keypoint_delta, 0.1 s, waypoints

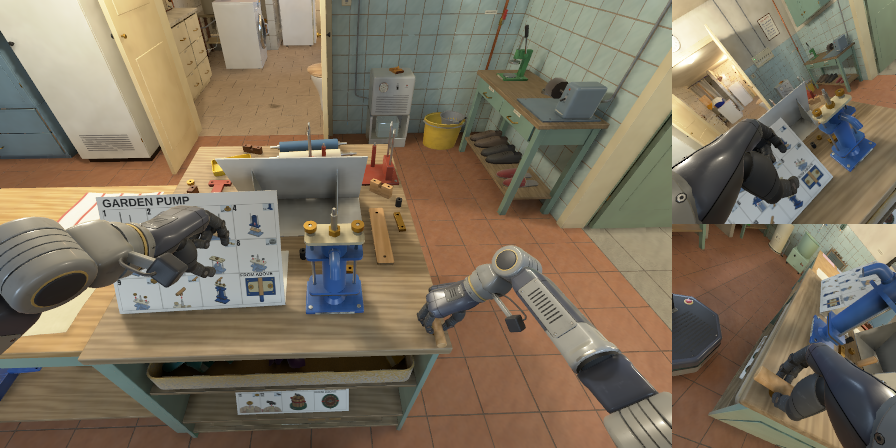R 242 684 375, 2 100 1, -100 2 1, 16, tips 15 32 124, 23 63 125, 6 63 125, -10 43 56, -22 42 51. L -196 386 339, 18 95 26, -24 29 -93, 24, tips 15 -19 124, 15 -74 125, 7 -43 75, -10 -40 66, -22 -39 59. Base. Head 0 43. Camera 716, 0 68 73, 100 0 0

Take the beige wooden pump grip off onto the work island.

R500500500506499500493499500t500496500i499504500m500504500r500499500l501499501 L501500501502499504499501496t500499500i500500500m500500500r500499499l500500499 B500500500 E499500
